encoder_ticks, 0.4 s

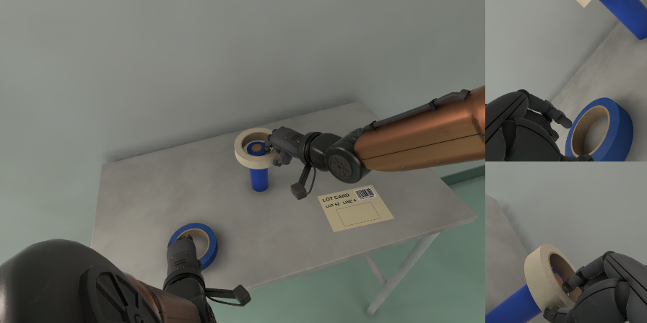R joints -33 50 -17 96 -5 -20 -3, 623 76 150, 39 19 -90, 81 38 44, 6, tips 13 26 104, 13 52 105, 6 38 53, -8 36 46. L joints 4 31 -23 132 -17 -47 -4, 489 295 64, 37 3 -93, -92 -7 -38, 23, tips 13 -14 104, 13 -64 105, 5 -36 63, -8 -34 56. Torso joints 112. Camera 206 206 599, 69 -10 -72, -25 -96 -10
1677,2616,1849,3141,1997,1819,2017,6,13,26,104,13,52,105,6,38,53,-8,36,46,2099,2405,1790,3551,1850,1513,2004,23,13,-14,104,13,-64,105,5,-36,63,-8,-34,56,112

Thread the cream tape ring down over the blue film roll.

1713,2700,1862,3141,1991,1730,2019,0,14,39,100,15,39,101,6,38,53,-8,36,46,2100,2405,1790,3550,1849,1512,2004,23,13,-14,104,13,-64,105,5,-36,63,-8,-34,56,112
